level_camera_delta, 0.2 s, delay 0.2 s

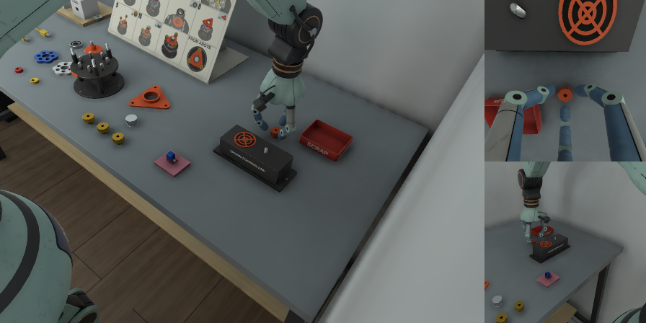R 115 533 620, 1 100 1, -39 0 92, 37, tips 0 -27 147, 22 13 146, -23 13 147. Base. Camera 565, 5 73 69, 100 -7 0

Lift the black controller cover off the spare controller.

R483447481500500500568t500467499i530517500m471517499 B500500500
